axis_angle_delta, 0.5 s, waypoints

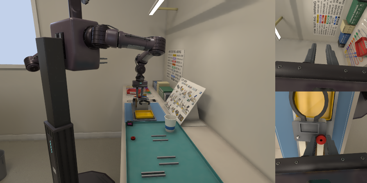R 445 -162 1008, -1 1 -100, -82 57 1, 25. L 447 264 1258, 94 -35 1, 1 0 -100, 24. Base. Camera -413 -919 1349, 72 65 -26, 67 -74 2

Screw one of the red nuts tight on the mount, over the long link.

right position: -0.2 0.0 0.0; rotation: -0.01 0.00 -1.00 61.5; gripper: 3.5
left position: 0.0 0.0 0.0
base: 0.0 0.0 0.0
